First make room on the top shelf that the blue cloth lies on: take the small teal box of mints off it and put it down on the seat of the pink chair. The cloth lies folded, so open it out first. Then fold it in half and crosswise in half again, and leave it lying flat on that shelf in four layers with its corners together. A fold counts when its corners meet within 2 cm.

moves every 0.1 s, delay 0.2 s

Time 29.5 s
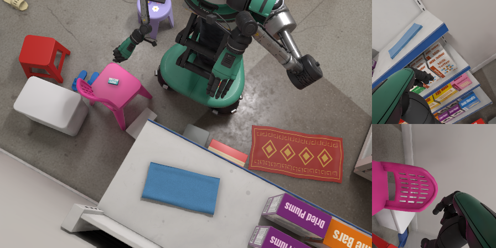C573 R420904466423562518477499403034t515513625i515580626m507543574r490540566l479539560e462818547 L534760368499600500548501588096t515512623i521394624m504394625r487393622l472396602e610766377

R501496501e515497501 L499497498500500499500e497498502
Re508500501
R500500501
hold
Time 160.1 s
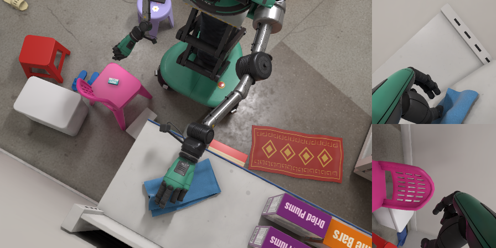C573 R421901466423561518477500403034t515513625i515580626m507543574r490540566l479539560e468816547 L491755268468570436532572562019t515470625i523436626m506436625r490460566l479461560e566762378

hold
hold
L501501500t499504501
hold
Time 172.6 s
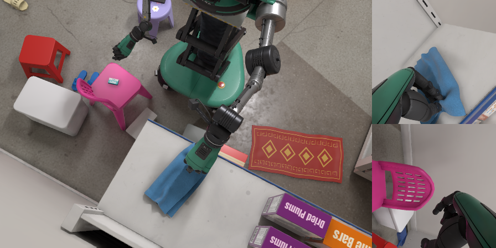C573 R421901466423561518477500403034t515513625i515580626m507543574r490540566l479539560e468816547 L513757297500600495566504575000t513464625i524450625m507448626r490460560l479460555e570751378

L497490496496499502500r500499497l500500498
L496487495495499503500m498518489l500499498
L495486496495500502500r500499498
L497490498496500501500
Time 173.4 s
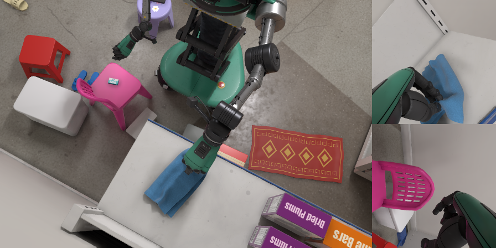C573 R421901466423561518477500403034t515513625i515580626m507543574r490540566l479539560e468816547 L511752295497599487565512575000t513464625i524451625m506448626r490458556l478458551e570749378

hold
L500499500
L498493497498500502500
L496484495495501506500
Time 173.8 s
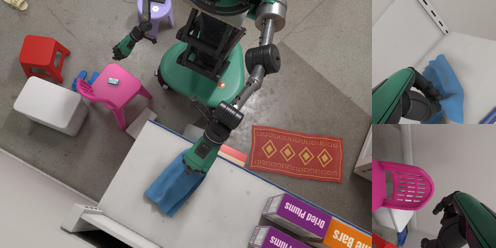C573 R421901466423561518477500403034t515513625i515580626m507543574r490540566l479539560e468816547 L511752295496599487565512575000t512464625i524451625m506448626r490457556l478458551e570749378

L494476493492501510500
L493471491491501512500
L492470490490501512500
L491471491490501511500
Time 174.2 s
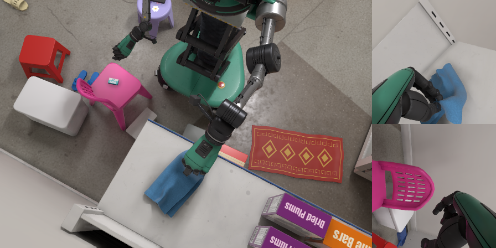C573 R421901466423561518477500403034t515513625i515580626m507543574r490540566l479539560e468816547 L509744292486597479564525573000t512464625i524451625m506448626r490457556l478458551e570749378

L492473491489500510500
L493475491489500510500
L494476491489500510500
L493476491489500509500
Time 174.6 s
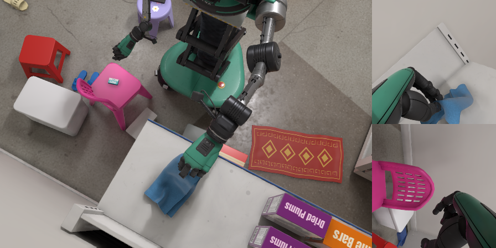C573 R421901466423561518477500403034t515513625i515580626m507543574r490540566l479539560e468816547 L504732288471589466559545567000t512463625i524450625m506447626r490457556l478458551e570747379

L493479493490500508500
L495483494492500507500
L497490496495500504500
L499496498498500502500
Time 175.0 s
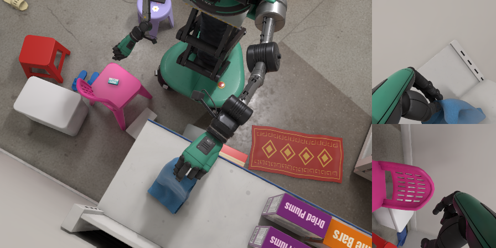C573 R421901466423561518477500403034t515513625i515580626m507543574r490540566l479539560e468816547 L501721284459578453552562559000t512462624i524450626m506447626r490457556l478458551e570747379

L500499500
hold
hold
hold
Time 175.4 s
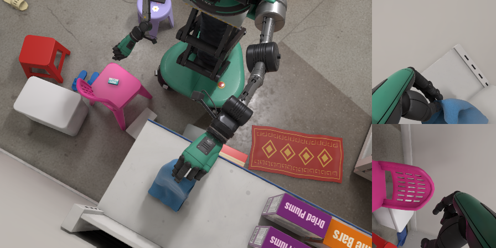C573 R421901466423561518477500403034t515513625i515580626m507543574r490540566l479539560e468816547 L501720283458577452550564558000t512462624i524450626m506447626r490457556l478458551e569747379

hold
L502506505503498498500
L505513509506497496500
L507517511507496494500
L507518512508496493500
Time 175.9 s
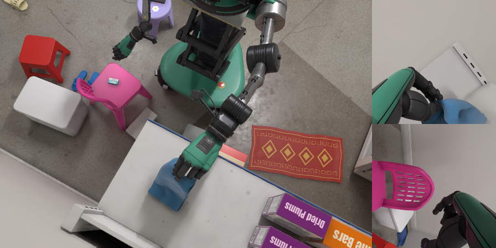C573 R421901466423561518477500403034t515513625i515580626m507543574r490540566l479539560e468816547 L501722285460579453551561561000t512462624i524450626m506447626r490457556l478458551e570748379

L506518512508497494500
L505518511507497495500
L505517509507497495500
L505517508507497495500
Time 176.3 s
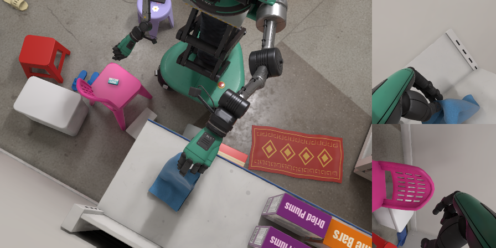C573 R421901466423561518477500403034t515513625i515580626m507543574r490540566l479539560e468816547 L505731290471587461552549570000t512463624i524450626m506448626r490457556l478458551e574754377

L505516508506497496500e506504498
L504515507505497496500
L503509504
L501503502502500499500
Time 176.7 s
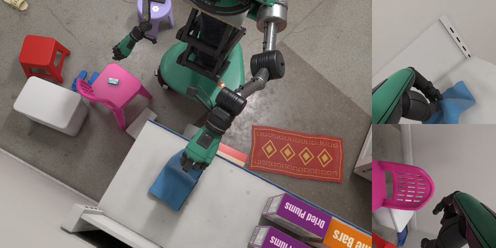C573 R421901466423561518477500403034t515513625i515580626m507543574r490540566l479539560e468816547 L507738293477592467551540576000t512463624i524451625m506448626r490457556l478458551e575756376

hold
hold
hold
L497508496498501501500
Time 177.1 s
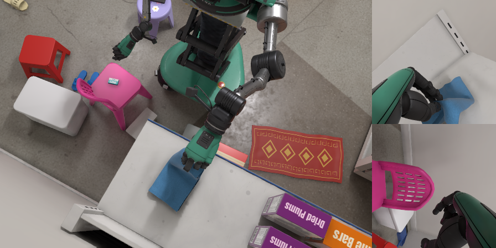C573 R421901466423561518477500403034t515513625i515580626m507543574r490540566l479539560e468816547 L507739294479593469551538577000t512463625i524451625m506448626r490457556l478458551e576756376

L494516491496502503500
L493517487495502504500
L492513487494502504500
L491510488491501506500
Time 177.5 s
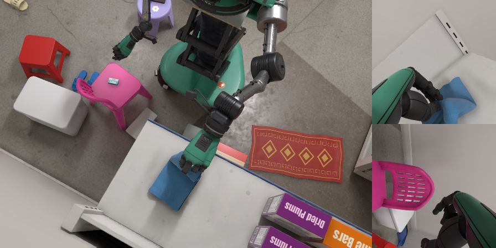C573 R421901466423561518477500403034t515513625i515580626m507543574r490540566l479539560e468816547 L506744291476591466552542575000t512463624i524451625m506448626r490457556l478458551e576759376

L492508489488500508500
L492507488486500510500
L491507486485500510500
L490507485486500510500
